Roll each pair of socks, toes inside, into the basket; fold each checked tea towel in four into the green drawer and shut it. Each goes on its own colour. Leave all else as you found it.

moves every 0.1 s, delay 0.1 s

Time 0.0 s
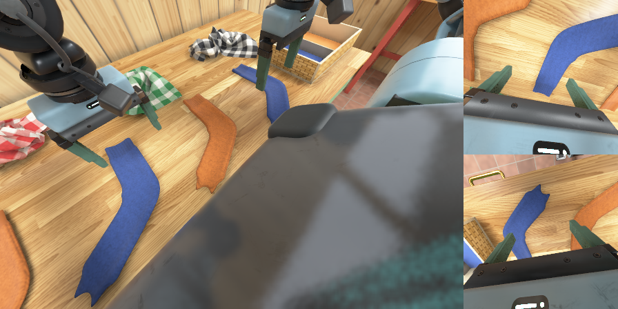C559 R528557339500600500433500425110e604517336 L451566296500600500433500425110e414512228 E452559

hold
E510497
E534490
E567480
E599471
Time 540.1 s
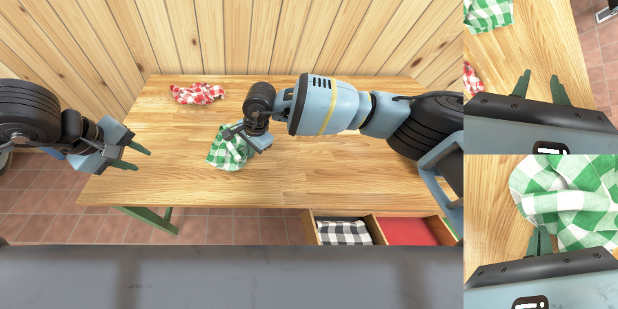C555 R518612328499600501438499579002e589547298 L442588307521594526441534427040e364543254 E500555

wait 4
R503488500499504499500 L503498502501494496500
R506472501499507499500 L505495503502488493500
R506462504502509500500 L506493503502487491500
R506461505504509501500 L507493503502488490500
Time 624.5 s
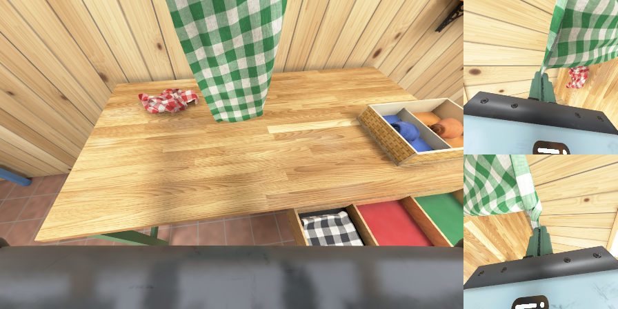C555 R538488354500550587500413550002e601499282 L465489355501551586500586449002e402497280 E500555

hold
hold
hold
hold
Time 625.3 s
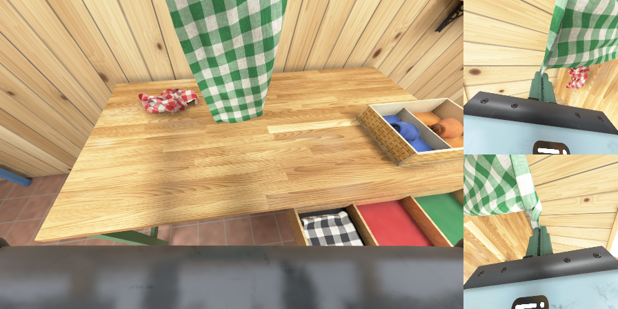C555 R538489354499550587500413550002e601499282 L465489355501551586500586449002e402497280 E500555

R496531501495500511500
R495531500495499511500
R494529499495499511500
R493529499495499511500
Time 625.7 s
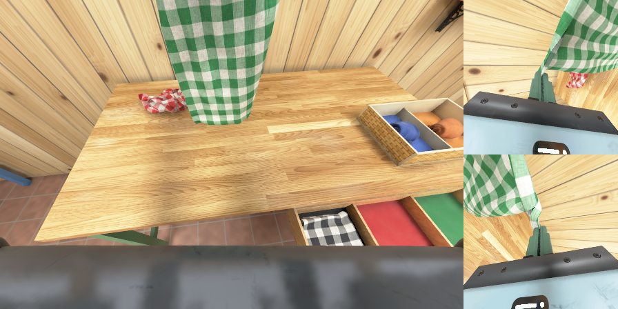C555 R536501353490555583513418556002e604506284 L464489356500551586500586449002e402497280 E500555

R494530499495499511500 L499501500501500500500
R493529499495499511500
R492527500495499511500
R490527500494499511500
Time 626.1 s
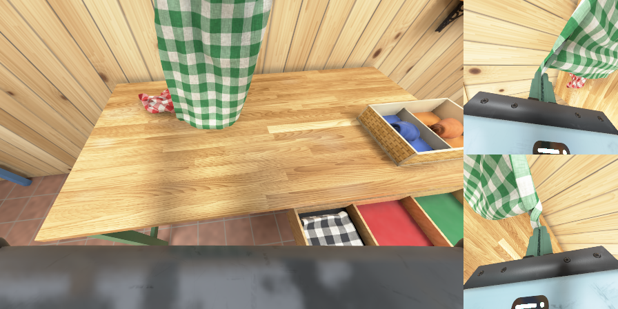C555 R533513353479558578525426562002e608515285 L464490356501550587500587450002e401497279 E500555

R487526499494499511500
R484525498494499512500
R483524497495498512500e503516502
R483523496495498513500
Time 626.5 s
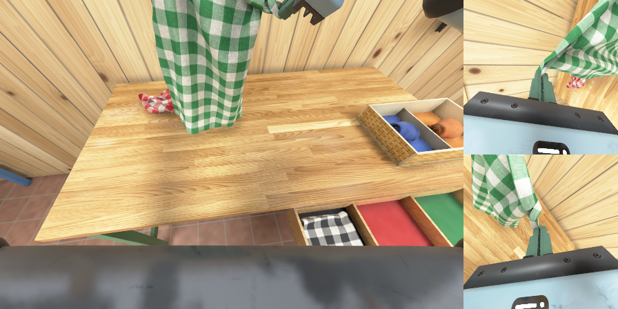C555 R527524352468560573536436568002e609523287 L464490356500550586500586450002e401497279 E500555

R484523496494499513500
R483523497494499512500
R483523497495498512500
R483522497495498512500
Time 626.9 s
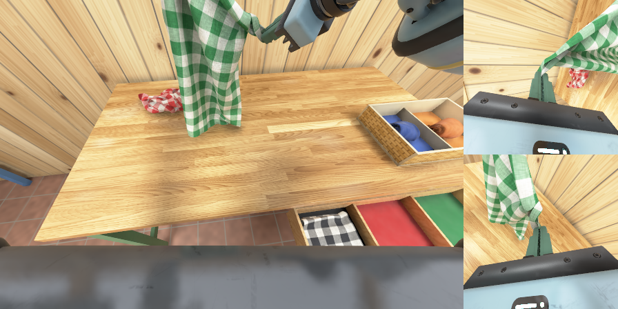C555 R519534351455559567545450574002e610530288 L464489355500550586500586450002e401497279 E500555

R483520498495499512500
R482519498495499512500
R480517499495499512500
R478516499495499511500
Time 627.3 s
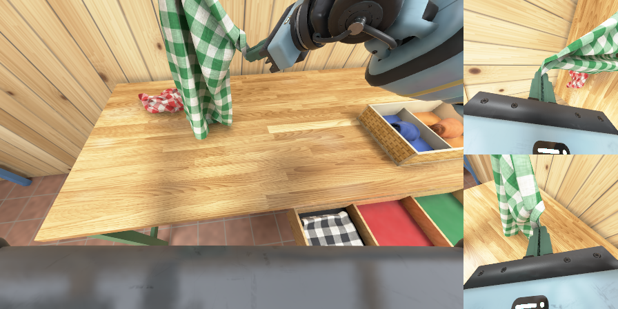C555 R512542350444554562551464578002e609539289 L464490355500550586500586450002e401497279 E500555

R476515499495499510500
R475514498495499510500e489514505
R475513499495499511500e489515504
R475513499495499511500e488518504
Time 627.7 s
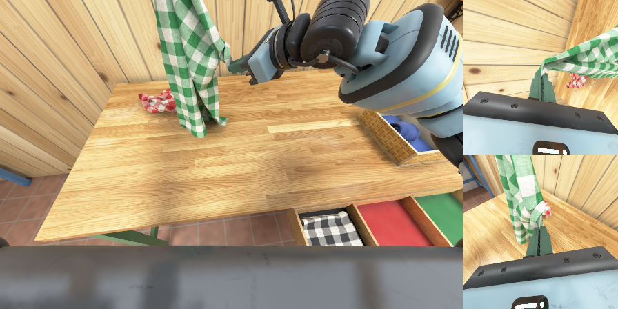C555 R501549350434549557555479581002e605547291 L464490356500550586500586450002e401497280 E500555

R475514499495498511500e487519504
R475514499496499511500
R475514499496499510500
R477514499495499510500
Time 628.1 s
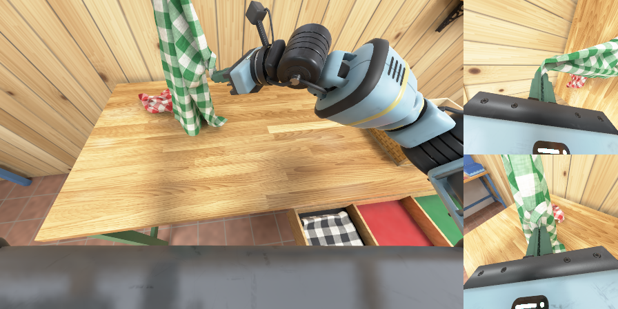C555 R490554349426541553555493583002e599555293 L464490356500550586500586450002e401497279 E500555

R486509500
R496505500 L500498500
hold
hold
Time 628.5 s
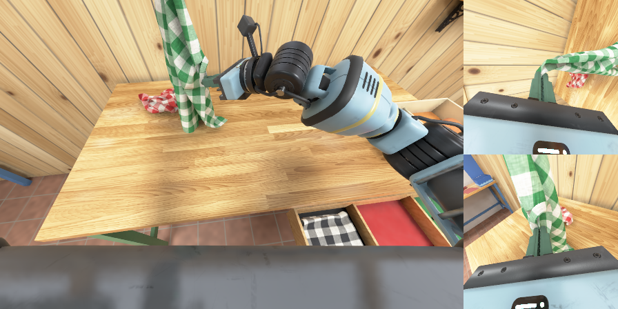C555 R485557349422537551555500584002e595560293 L464490356500551586499586449002e402497280 E500555

hold
hold
hold
hold
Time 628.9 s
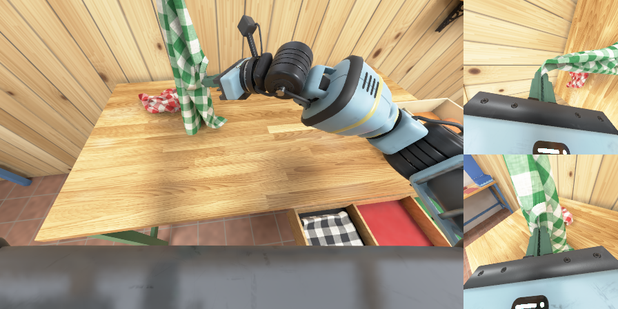C555 R485557349422537551555500584002e595560293 L464490356500551586499586449002e402497280 E500555

hold
R501503500499500499500
hold
hold
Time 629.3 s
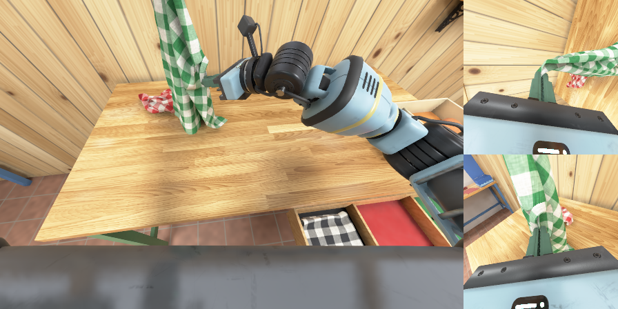C555 R485556349422537551555500584002e595560293 L464490356500550586499586450002e402497280 E500555

hold
R501499500500499499515
R500496499500499499522
R500496500
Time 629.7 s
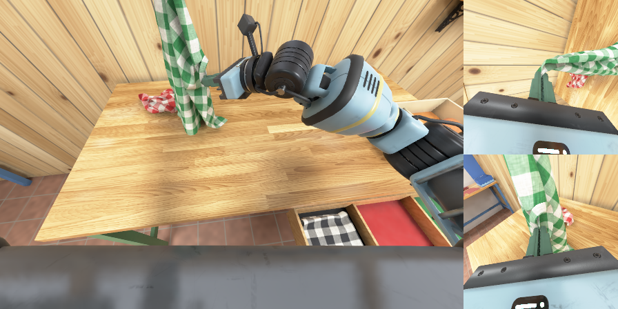C555 R484556349422537550554500584002e595560293 L464490356500550586499586450002e402497280 E500555

R500498500499500499536
hold
hold
hold
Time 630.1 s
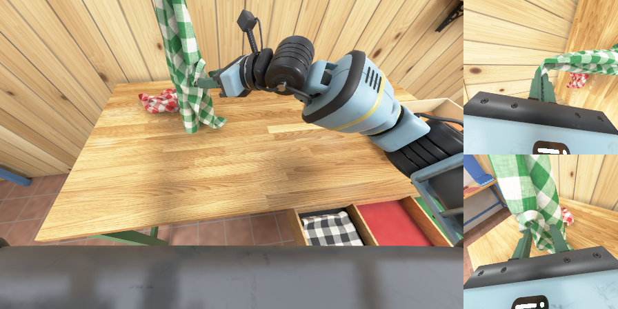C555 R484555349422538550554501584038e595559294 L464489356500550587500587450002e401497279 E500555

R500500500500500499515
R501500500
R502500499500500500510
R506501496
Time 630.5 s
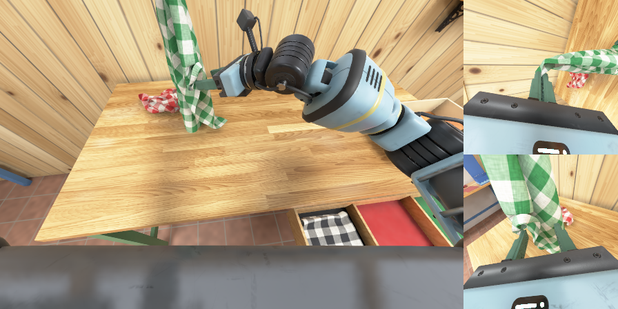C555 R485555349422539550554500584060e595559294 L464489356500550587500587450002e401497279 E500555

R510502493500500500504
R516503490
R520504487500500500504
R523504486e525501487
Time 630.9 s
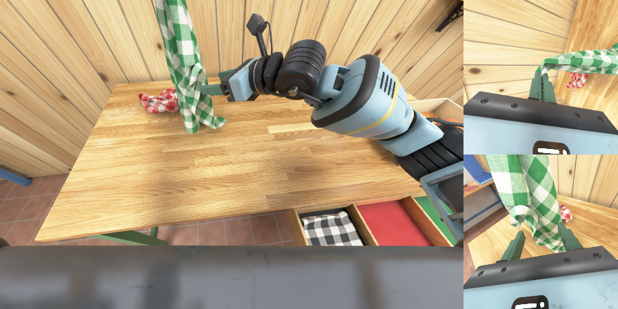C555 R490556345422538550554500584070e599560291 L464490356500550587500587450002e402497279 E500555

R522503487e524499486
R514501491
hold
R500501500
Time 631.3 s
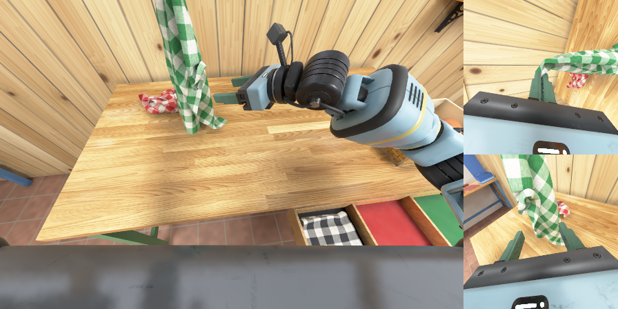C555 R497558341422538550554500584070e608560287 L464490356500550587500587450002e401497280 E500555

hold
hold
hold
hold
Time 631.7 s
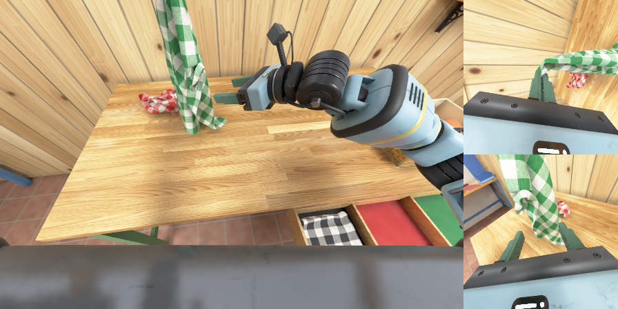C555 R497558341422538550554500584070e608560286 L464490356500550587500587450002e401498280 E500555

hold
hold
hold
hold
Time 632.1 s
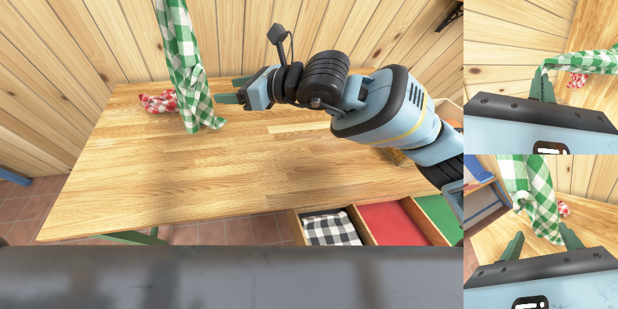C555 R497558341422538550554500584070e608560286 L464490356500550587500587450002e401498280 E500555

hold
hold
hold
hold
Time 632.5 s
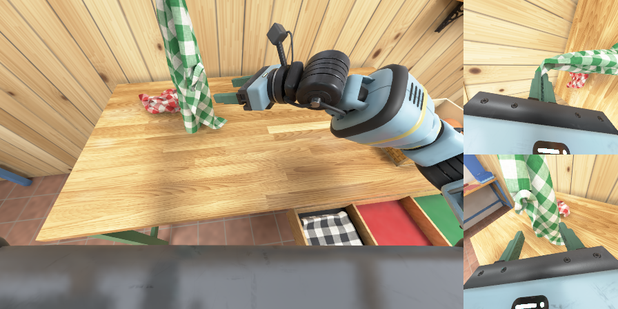C555 R497558341422538550554500584070e608560286 L464490356500550587500587450002e401498280 E500555

hold
hold
hold
hold
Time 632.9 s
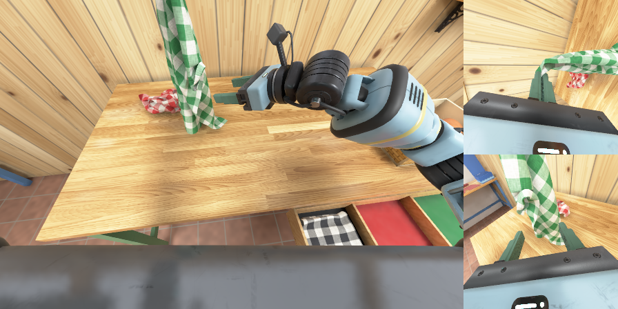C555 R497558341422538550554500584070e608560286 L464490356500550587500587450002e401498280 E500555

hold
hold
hold
hold
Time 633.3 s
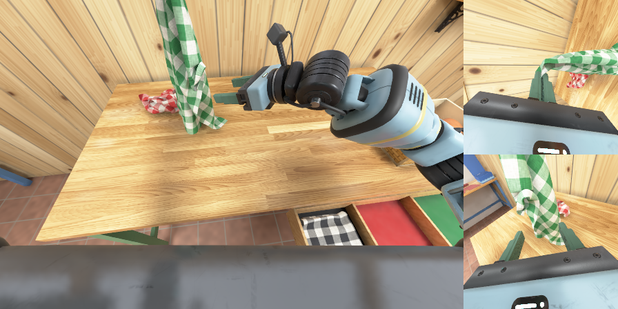C555 R497558341422538550554500584070e608560286 L464490356500550587500587450002e401498280 E500555

hold
R498503504500493501491
R496505507501486501482
R496505510501484502500
R495504509501485502489
